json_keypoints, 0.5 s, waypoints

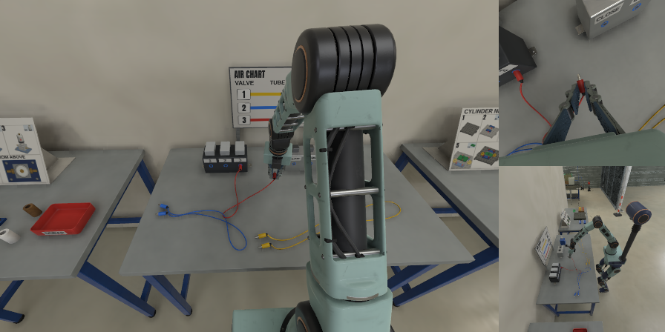R 574 5 100, 25 -5 -97, -19 -98 0, 14. Base. Head -2 43. Camera 3 132 686, 73 -3 -68, -3 -100 0
{"arm": {"points": [543.9, 11.7, 215.6, 577.5, 22.0, 99.6, 571.2, -11.3, 99.8]}, "base": [0.0, 0.0, 0.000], "head": [-0.034, 0.750]}

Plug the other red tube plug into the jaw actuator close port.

{"arm": {"points": [595.0, -95.0, 192.6, 626.6, -85.8, 76.7, 626.4, -105.8, 76.8]}, "base": [0.3, 0.0, 0.001], "head": [-0.033, 0.752]}
